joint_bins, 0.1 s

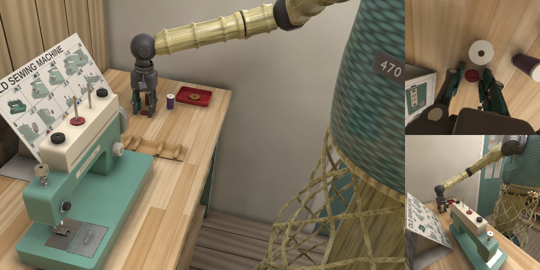R joints 132 133 35 99 59 76 -67, 274 -774 18, 0 0 -100, -77 64 0, 42. Torso joints 845. Base. Camera 634 264 694, -41 -70 -58, -89 45 9

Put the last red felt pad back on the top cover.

129 129 128 128 127 129 128 62 128 128 128 128
